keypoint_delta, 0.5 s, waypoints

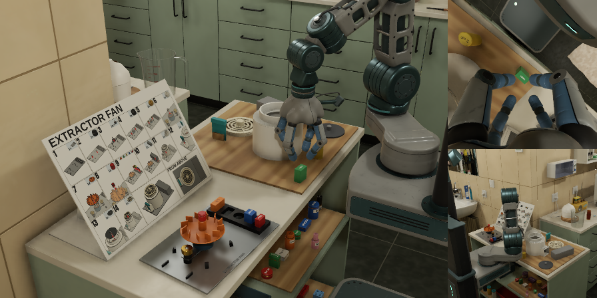R 190 697 1280, 0 100 -1, -60 -1 -80, 43, tips 0 -31 158, 31 0 158, 0 31 157, -31 0 157. Base. Camera 797, -1 47 88, 100 1 0

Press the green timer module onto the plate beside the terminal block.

R499500499504501505498501497t500496500i505500500m500502500r492500502 B500500500
